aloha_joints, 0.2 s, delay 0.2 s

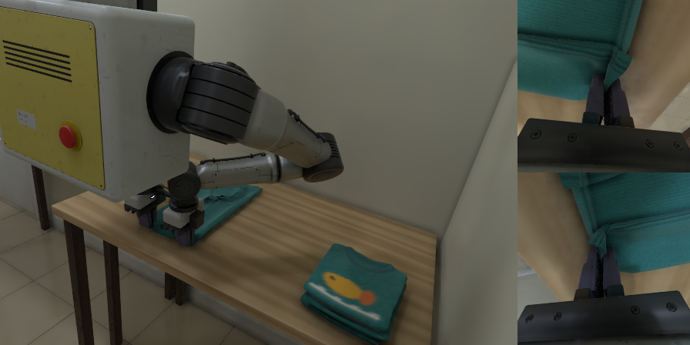R joints 67 16 -127 139 39 -86 43, 184 -67 15, 10 1 -100, 99 2 10, 5. L joints 71 12 -130 138 40 -82 49, 185 62 15, 10 0 -100, -100 -1 -10, 6. Torso joints 356. Base. Camera -393 -521 533, 83 39 -40, 47 -87 12
[1.242, 0.216, -2.261, 2.411, 0.705, -1.436, 0.848, 0.07, 1.176, 0.282, -2.208, 2.423, 0.677, -1.493, 0.751, 0.05, 0.356, 0.000, 0.000, 0.000]

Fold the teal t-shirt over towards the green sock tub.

[1.245, 0.219, -2.261, 2.402, 0.710, -1.431, 0.842, 0.07, 1.176, 0.283, -2.208, 2.416, 0.676, -1.497, 0.754, 0.00, 0.356, 0.000, 0.000, 0.000]
